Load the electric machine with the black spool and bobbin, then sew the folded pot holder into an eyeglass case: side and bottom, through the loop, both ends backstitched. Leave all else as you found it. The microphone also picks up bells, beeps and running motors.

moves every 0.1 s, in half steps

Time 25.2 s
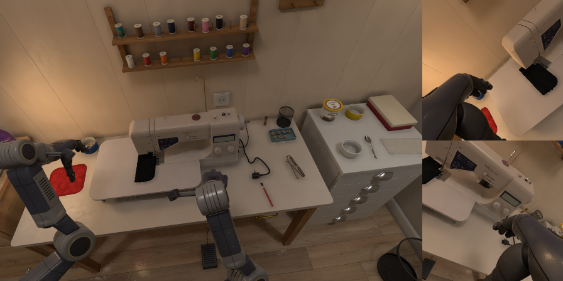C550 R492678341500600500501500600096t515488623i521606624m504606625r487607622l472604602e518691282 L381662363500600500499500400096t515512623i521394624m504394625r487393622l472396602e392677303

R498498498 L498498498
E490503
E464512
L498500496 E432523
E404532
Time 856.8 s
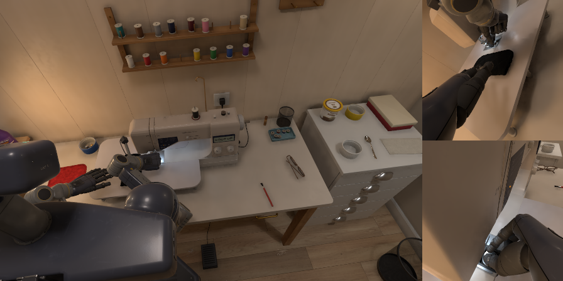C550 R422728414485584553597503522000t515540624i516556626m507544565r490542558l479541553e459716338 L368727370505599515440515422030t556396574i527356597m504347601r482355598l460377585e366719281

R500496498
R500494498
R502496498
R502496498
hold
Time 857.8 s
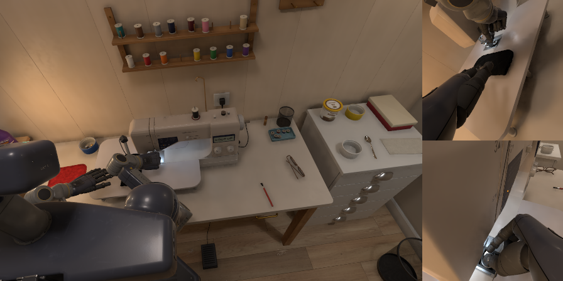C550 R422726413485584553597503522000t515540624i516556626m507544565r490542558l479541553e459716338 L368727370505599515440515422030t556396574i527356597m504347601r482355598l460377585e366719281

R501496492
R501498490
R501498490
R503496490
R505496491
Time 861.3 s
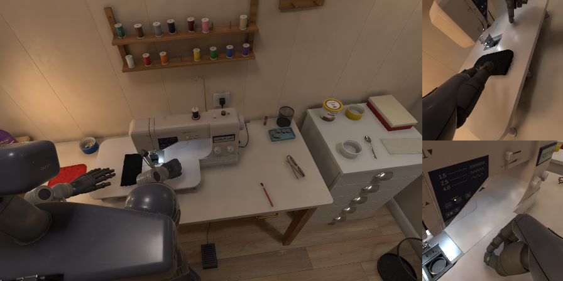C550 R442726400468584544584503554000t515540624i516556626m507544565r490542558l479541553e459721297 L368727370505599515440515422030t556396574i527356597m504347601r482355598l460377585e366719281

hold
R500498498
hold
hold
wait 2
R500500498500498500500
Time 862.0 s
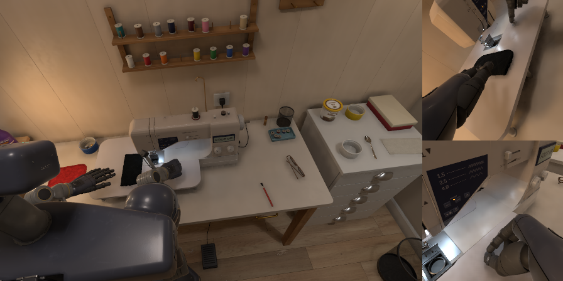C550 R443726400468584545584503554000t515540624i516556626m507544565r490542558l479541553e459721297 L368727370505599515440515422030t556396574i527356597m504347601r482355598l460377585e366719281

R500502498
R500502498
R500502498
hold
R500502498
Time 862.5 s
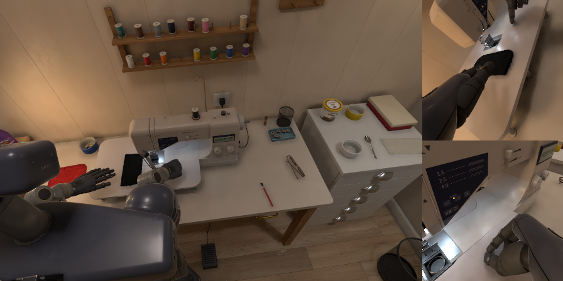C550 R443726400468584544584503554000t515540624i516556626m507544565r490542558l479541553e459721296 L368727370505599515440515422030t556396574i527356597m504347601r482355598l460377585e366719281

hold
R500498498
hold
hold
hold
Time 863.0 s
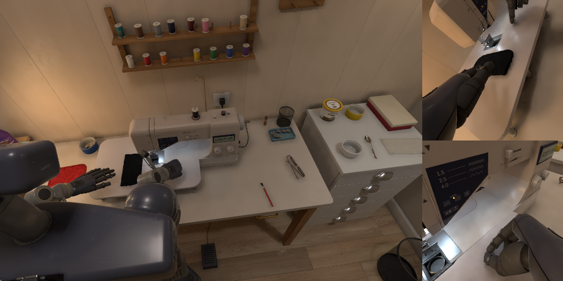C550 R443726400468584544584503554000t515540624i516556626m507544565r490542558l479541553e459721296 L368727370505599515440515422030t556396574i527356597m504347601r482355598l460377585e366719281

hold
hold
Ri501493497r500501499l500500499
R500500498t501505498i501495498m500500501r500501500l501500500
Rt500496500i500502499m500500502r500498503l500500502
R500500498t500488500i499510500m500499507r500497504l501498506
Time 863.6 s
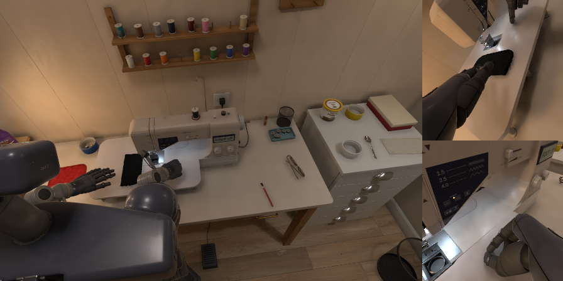C550 R443727400468584544584503554000t515539624i516556625m507544566r490542558l479541553e459721296 L368727370505599515440515422030t556396574i527356597m504347601r482355598l460377585e366719281

Rt500486500i499512500m500500505r500499506l500499504
Rr500500505
Rm500500502l500500502
Rm500499503r500500502
Rm500500502
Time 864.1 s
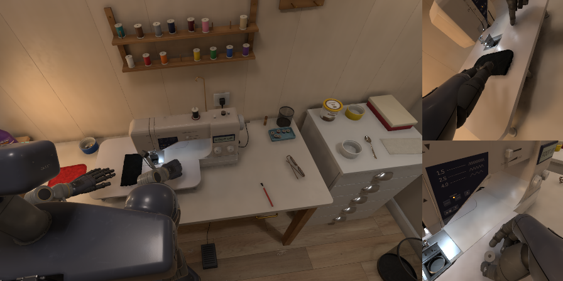C550 R443727400468584544584503554016t515525624i515568625m507543573r490540566l479539559e459721296 L368727370505599515440515422030t556396574i527356597m504347601r482355598l460377585e366719281

Rm500500502l500500501
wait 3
R500494498
R500486498
R500482498
R500480498
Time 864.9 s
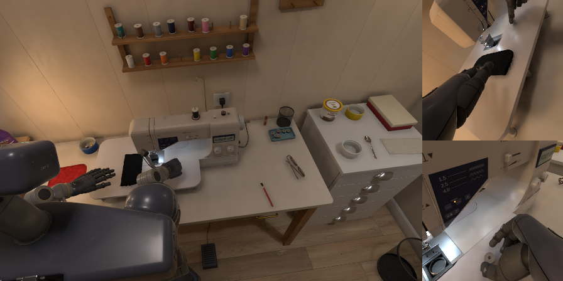C550 R443724400468584544584503554016t515525624i515569625m507543574r490540566l478539559e459721298 L368727370505599515440515422030t556396574i527356597m504347601r482355598l460377585e366719281

R500486498
R500494498
hold
hold
R502496498
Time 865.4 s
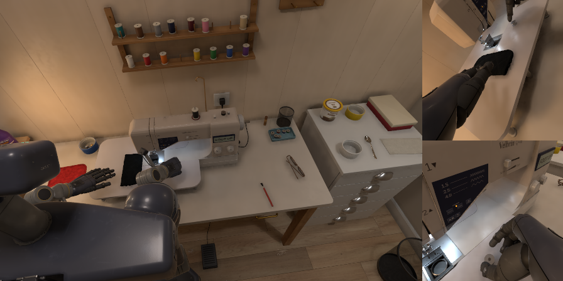C550 R443723400468584544584503554016t515525624i515569625m507543574r490540566l478539559e460721299 L368727370505599515440515422030t556396574i527356597m504347601r482355598l460377585e366719281

R508482497500496500500
R514466498502494500500
R519458496502492500500
R521458496500490500500
R523456496500490500500
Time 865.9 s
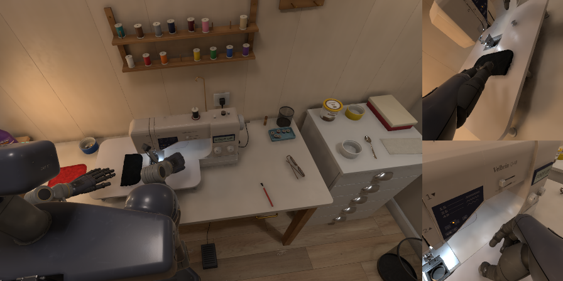C550 R447713399465583542580503560016t515525624i515569625m507543574r490540566l478539559e460721303 L368727370505599515440515422030t556396574i527356597m504347601r482355598l460377585e366719281

R525456497500490500500
R528454497502490500500
R532452498502490500500
R536448498500490500500
R540444498500490500500
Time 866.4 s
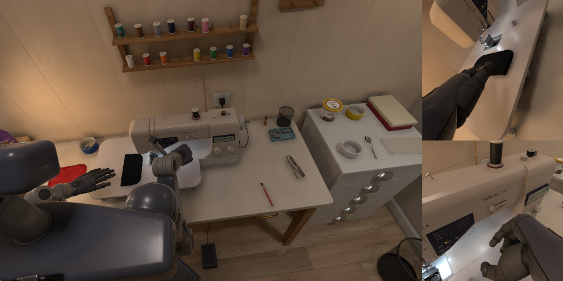C550 R456700399461583539574503568016t515525624i515569625m507543574r490540566l478539559e464721315 L368727370505599515440515422030t556396574i527356597m504347601r482355598l460377585e366719281

R544442501502490500500
R548440501502490500500
R552440502500490500500
R554440504500490500500
R558442506500490500500e561462563
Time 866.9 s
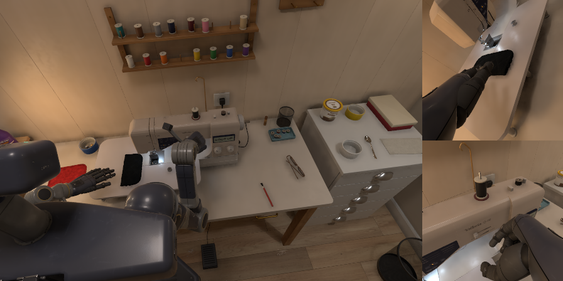C550 R468685400457583537567502574016t515525624i515569625m507543574r490540566l478539559e476715335 L368727370505599515440515422030t556396574i527356597m504347601r482355598l460377585e366719281

R558444506500490500500e573456546
R557448510502490500500e577454531
R557452516502490500500e572456520
R557452526502490500500e573450510
R559454535502490500500e579446499
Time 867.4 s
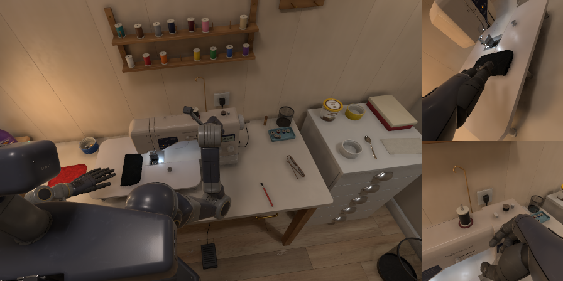C550 R486670406453582532559502581016t515525624i515569625m507543574r490540566l478539559e496702344 L368727370505599515440515422030t556396574i527356597m504347601r482355598l460377585e366719281

R560460539502492500500e573446492
R558466543502492500500e563448491
R549472546502492500500e547454493
R541480545502494500500e528464503
R535490544
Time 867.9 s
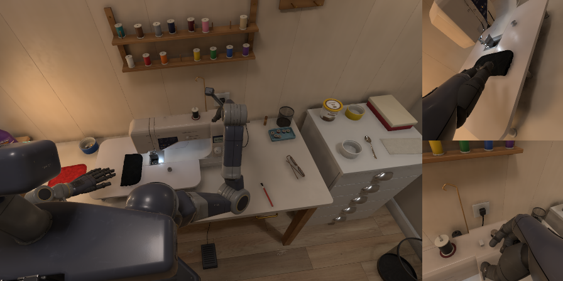C550 R500662419451582529553502585016t515525624i515569625m507543574r490540566l478539559e512689343 L368727370505599515440515422030t556396574i527356597m504347601r482355598l460377585e366719281

R529500545502498500500
R525506547
R521512545
R514514540
R508514533
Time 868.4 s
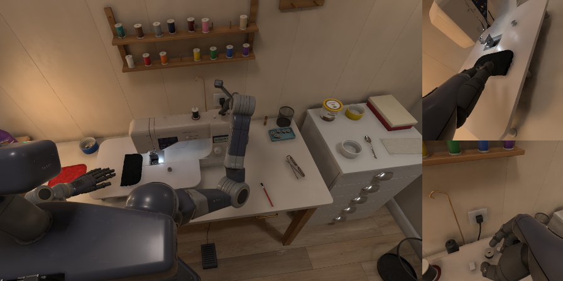C550 R506665431450582529552502586016t515525624i515569625m507543574r490540566l478539559e511686347 L368727370505599515440515422030t556396574i527356597m504347601r482355598l460377585e366719281

R503522525
R498528516
R497520508
hold
hold
hold
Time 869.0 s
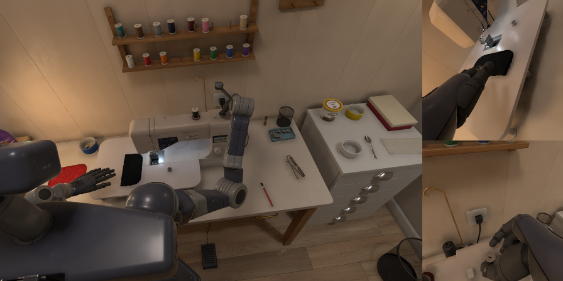C550 R506670435450582529552501585016t515525624i515569625m507543574r490540566l478539559e509688347 L368727370505599515440515422030t556396574i527356597m504347601r482355598l460377585e366719281

hold
hold
R496496498
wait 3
R498500498
R500504498
R502508498
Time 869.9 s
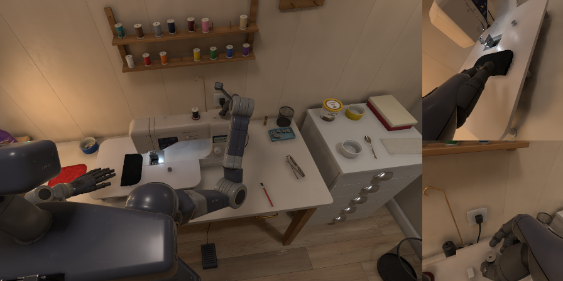C550 R506671435450582529552501585016t515525624i515569625m507543574r490540566l478539559e509688347 L368727370505599515440515422030t556396574i527356597m504347601r482355598l460377585e366719281

R502510498498500500500
R500512498
R500510498
R500508498
R500506498
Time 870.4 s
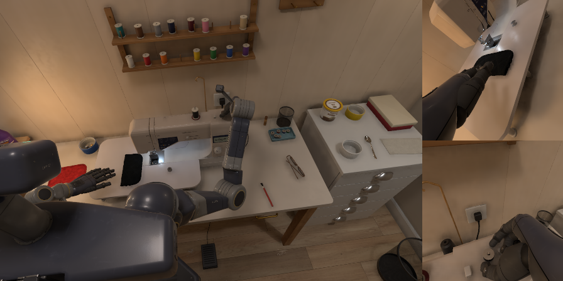C550 R507674435450582528552502585016t515525624i515569625m507543574r490540566l478539559e509690346 L368727370505599515440515422030t556396574i527356597m504347601r482355598l460377585e366719281

hold
hold
R496498500
hold
R496498500
Ri499501500
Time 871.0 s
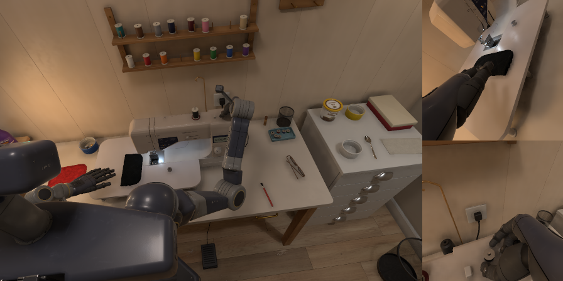C550 R507674436450582528552502585016t515525624i515569625m507543574r490540566l478539559e508690346 L368727370505599515440515422030t556396574i527356597m504347601r482355598l460377585e366719281

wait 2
Rt500504500i500496500
hold
Rt500504500i500495500
Rt500504500i500495500
Rt500501500
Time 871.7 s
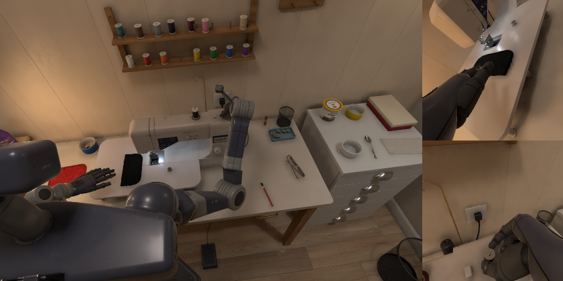C550 R507674435450582528552502585010t515529624i515564625m507543574r490540566l478539559e508690346 L368727370505599515440515422030t556396574i527356597m504347601r482355598l460377585e366719281

Rt500498500i501495500
Rt500498500i501495500
Rt500502499i500498499
Rt500507499i500496498m500500498r500500498l501500499
Rm500500497r500500497l501500497
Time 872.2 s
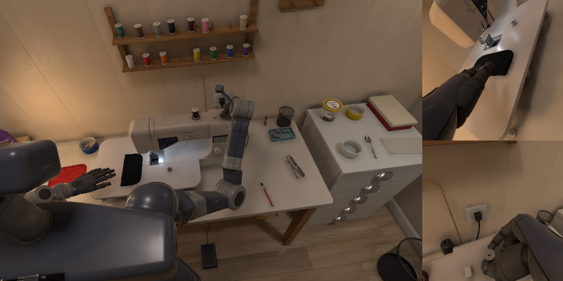C550 R507674436450582528552502585009t515528624i516560625m507543574r490540565l479539559e508690346 L368727370505599515440515422030t556396574i527356597m504347601r482355598l460377585e366719281

Rt500505499m500500497r500500497
Rt500504499m500500497r500500497l500500498
Rm500500497r500501498l500501498
Rr500501498
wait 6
R498496498
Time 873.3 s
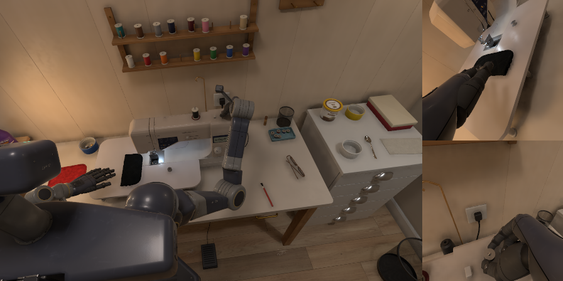C550 R507674436450582528552502585008t515529624i516560625m507544569r490541561l479541555e508690346 L368727370505599515440515422030t556396574i527356597m504347601r482355598l460377585e366719281

R498492498
R498490498
R498490498
R498492498
R498492500
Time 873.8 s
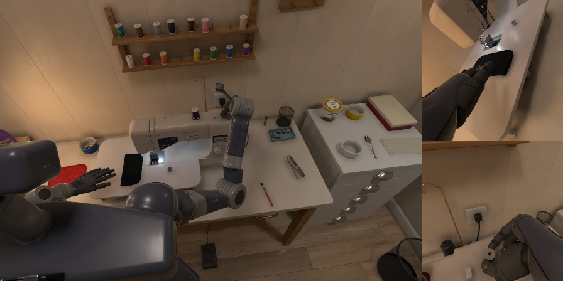C550 R507673436450582528552502585008t515529624i516560625m507544569r490541561l479541555e509689347 L368727370505599515440515422030t556396574i527356597m504347601r482355598l460377585e366719281

R498488500
R498484498
R498484498
R498484498e508488501
R496484498
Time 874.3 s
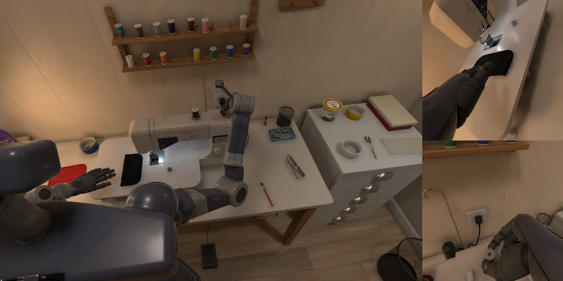C550 R507669436450582528552502585008t515529624i516560625m507544569r490541561l479541555e510686348 L368727370505599515440515422030t556396574i527356597m504347601r482355598l460377585e366719281

R498486496
R498490496
hold
hold
hold
R494490483
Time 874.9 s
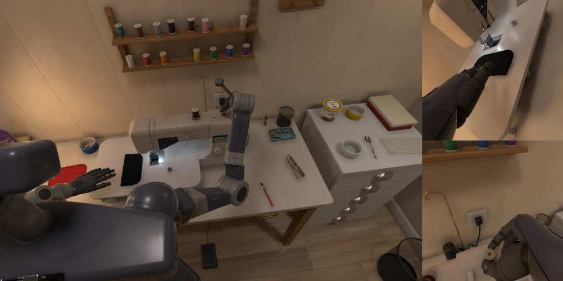C550 R507668436450582528552502585008t515529624i516560625m507544569r490541561l479541555e511685348 L368727370505599515440515422030t556396574i527356597m504347601r482355598l460377585e366719281

R488480466
R485476458
R485478458
R483482458i500497499
R481488458
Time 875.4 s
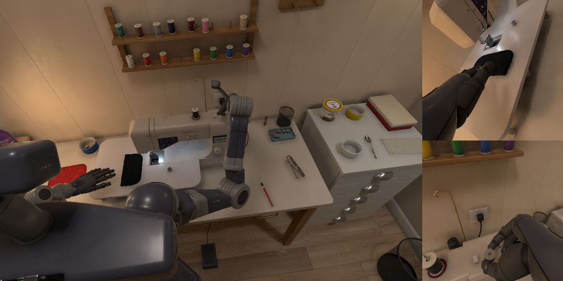C550 R503663426451582529552502585008t515529624i516560625m507544569r490541561l479541555e512686346 L368727370505599515440515422030t556396574i527356597m504347601r482355598l460377585e366719281

R477496455500502500500
R471502451500504500500
R464506448500506500500e496524477
R460512445500508500500e502522468
R454520443500508500500t500505499m500500499e507520456
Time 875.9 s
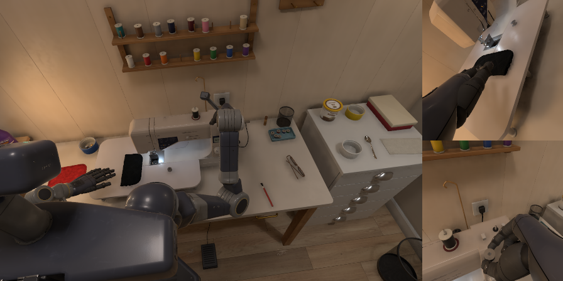C550 R495664412452582532557501582008t515529624i516560625m507544569r490541561l479541555e511692340 L368727370505599515440515422030t556396574i527356597m504347601r482355598l460377585e366719281

R448524442500508502500t501506499i501496499r500501499l500500499e510518449
R446528446498508502500t501507499i501495499m500501498e503518454
R447530452498508500500i501494499m500501498r500501498l500500498e489524469
R452536462500510500500i501493498m500500497e476532479
R459542473500512500500i501494498e468538480
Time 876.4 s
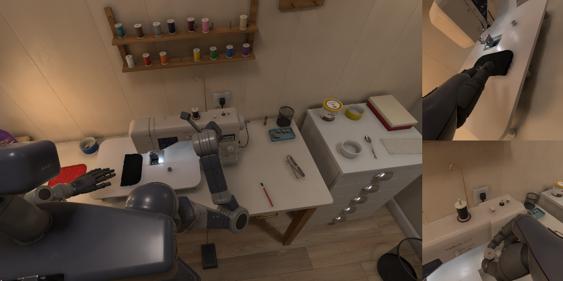C550 R483671400455582535563501577008t515530624i516561625m507545567r490542559l478541553e509699329 L368727370505599515440515422030t556396574i527356597m504347601r482355598l460377585e366719281

R466550478500512500500t500505499
R468560480498514500500t500504499i500496499m499500501l500500501
R470568483498514500500m499500502r500499501
R472570485500512500500
R475568487500512500500m500500502l501500501
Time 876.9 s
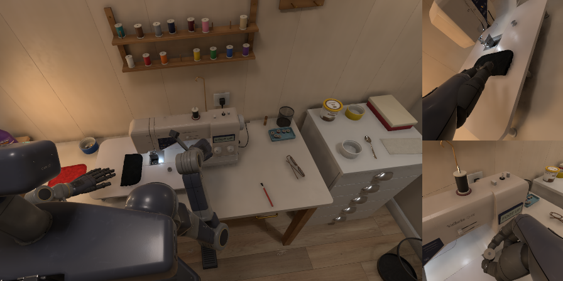C550 R474690394460582541573502568008t515530624i515561625m506544566r490541559l478541554e490715317 L368727370505599515440515422030t556396574i527356597m504347601r482355598l460377585e366719281

R479564490500512500500
R485560492500510498500
R491554495500510498500
R492552497500508500500
R494554499500506500500i501495499
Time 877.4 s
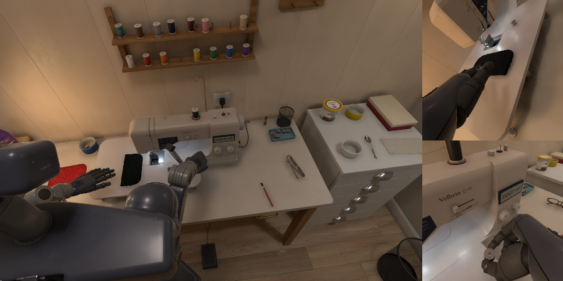C550 R470706393464582545579502561008t515530624i515561625m506544568r490541560l479541554e449721303 L368727370505599515440515422030t556396574i527356597m504347601r482355598l460377585e366719281

R496554502t500506499i501494499
R498552504t500507498i501493498m500500499l500500499
R500550504500500500500t501508498i501492498m500500498r499501499
R500546502t501507498i501493498
R500542500t501505499i501495499
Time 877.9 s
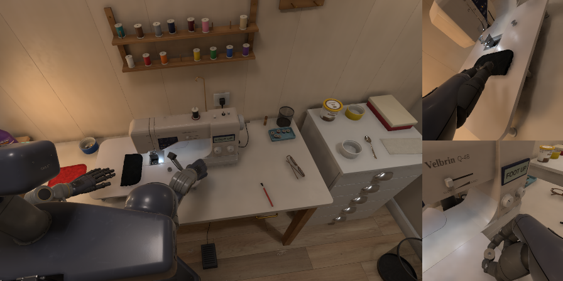C550 R469721395464582545580502560007t515530624i516560626m506544566r490542559l479541553e429714296 L368727370505599515440515422030t556396574i527356597m504347601r482355598l460377585e366719281

R500540498m500500501r500500501l500500501
R500534498
R500520498
R500506498
hold
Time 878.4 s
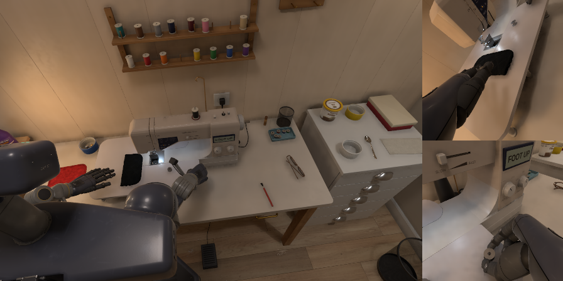C550 R469728395464582545580502560008t515530624i516561626m506544567r490542560l478541554e425712294 L368727370505599515440515422030t556396574i527356597m504347601r482355598l460377585e366719281

hold
hold
hold
R502498500
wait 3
R500500498
R502502498
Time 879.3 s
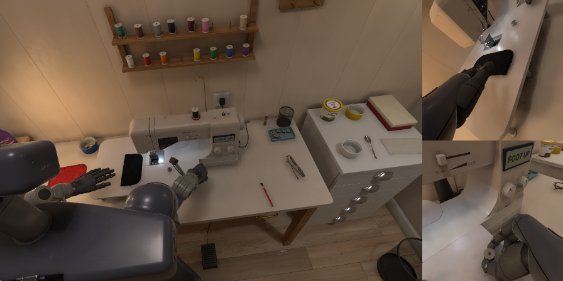C550 R470728395464582545580502560008t515530624i516561626m506544567r490542560l478541554e426712294 L368727370505599515440515422030t556396574i527356597m504347601r482355598l460377585e366719281

hold
R500502496
R500502496
R500502498
R502502500
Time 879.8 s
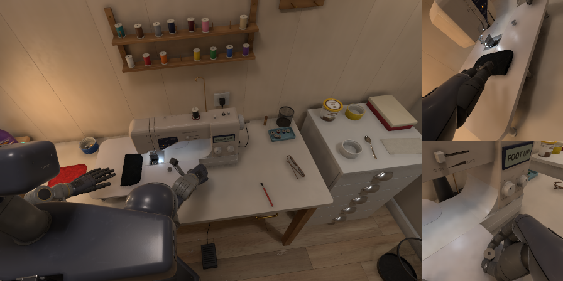C550 R470729395465582545580502560008t515530624i516561626m506544567r490542560l478541554e425712294 L367727370505599515440515422030t556396574i527356597m504347601r482355598l460377585e366719281

R502504498
R500504498
R500498498
hold
R500500500
hold
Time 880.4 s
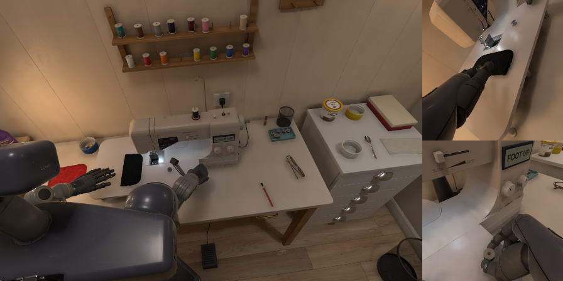C550 R470729395464582545580502560008t515530624i516560626m506544567r490542560l478541554e426712294 L368727370505599515440515422030t556396574i527356597m504347601r482355598l460377585e366719281

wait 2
Rt500503499i500497499
Rt500501500i500499500
Rt500499500i500501500
Rt500497500i500503500
R500500498t500496500i500504500
Rt500494500i500509500m500500501r500500501l500500501
Rt500494500i499509500m500500502r500500502l500500502
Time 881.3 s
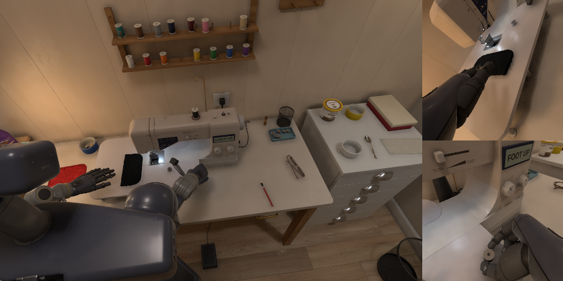C550 R470729395464582545580502560014t515525625i516565626m506544567r490542560l478541555e426712294 L368727370505599515440515422030t556396574i527356597m504347601r482355598l460377585e366719281

Rm500501503
Rt499500500i498504499m500500505r500500502l500500502
Rt500503500m500499504r500500502
Ri499501500m500499503r500500502l500500502
Rt500504499i500499500r500499503l501499502
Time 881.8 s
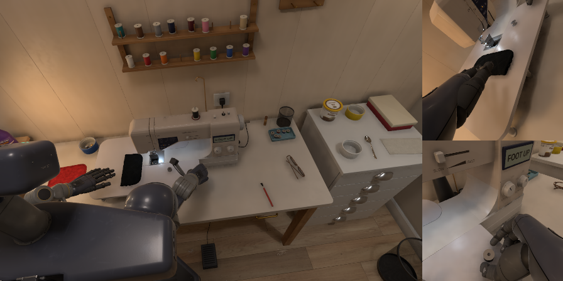C550 R470729395465582545580502560018t515524624i515571625m506543573r490542564l478540558e426712294 L367727370505599515440515422030t556396574i527356597m504347601r482355598l460377585e366719281

R500496498t500504499i501496500m500500499r500499500l501499500
R500488498t500504499m500500497r500499498l501500498
R502478500i500496500m500500497r500500497
R502474498t500503500i500496500m500500497r500500497l500500498
R500480498t499496501i499501500m500500502r500500502l500500502
